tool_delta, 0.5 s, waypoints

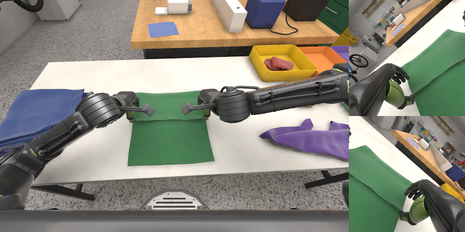R 107 448 336, -1 99 11, -10 -11 99, 44, tips 15 17 124, 21 76 125, 4 77 125, -13 76 121, -28 79 109. L -148 448 325, 0 99 11, -1 11 -99, 44, tips 15 -17 124, 21 -76 126, 4 -76 125, -13 -77 122, -27 -79 110. Base. Head 0 55. Camera 509, 0 82 57, 100 0 0

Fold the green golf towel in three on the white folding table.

R500498492500500500501t500500500i500500500m500500500r500500500l500500500 L501503493500500500500t500500500i500500500m500500500r500500500l500500500 B500500500
